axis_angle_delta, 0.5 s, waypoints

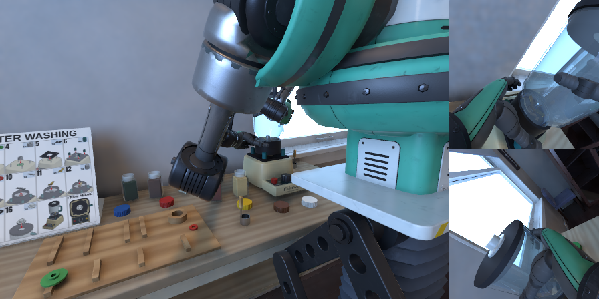R 511 -118 288, 99 -6 -9, -7 -99 -7, 96, tips -9 -20 114, 20 118 118, 3 113 122, -14 113 118, -32 106 101. L 529 -91 156, -23 -91 -34, -97 24 1, 96, tips 15 23 116, 21 -117 117, 4 -118 118, -12 -119 115, -28 -115 94. Base. Camera -213 372 343, 90 -37 -24, -38 -92 -3

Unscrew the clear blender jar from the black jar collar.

right position: -0.2 0.0 0.2; rotation: -0.87 0.48 -0.05 0.7; thumb: -0.5 2.6 0.5; index: 0.1 -0.9 0.4; middle: 0.2 -1.3 0.2; ring: 0.1 -1.3 0.3; little: 0.1 -0.9 0.5
left position: -0.1 -0.3 0.0; rotation: 0.07 -0.85 -0.52 0.1; thumb: 0.0 0.1 0.0; index: 0.0 0.0 0.0; middle: 0.0 0.0 0.0; ring: 0.0 0.0 0.0; little: 0.0 0.0 0.0
base: 0.0 0.0 0.0
